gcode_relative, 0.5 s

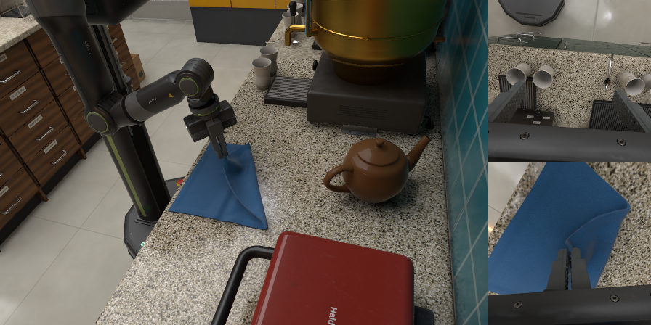R 414 -248 63, 14 0 -99, 73 67 11, 4. L 308 322 344, 0 0 -100, 0 100 0, 110. Camera 739 -852 654, -30 67 -68, 94 32 -10

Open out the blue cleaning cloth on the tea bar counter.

T1 G91 G1 X74.2 Y38.5 Z27.4 A3.2 B-2.6 C-17.0 S0.0
T2 G91 G1 X0.9 Y0.2 Z-0.3
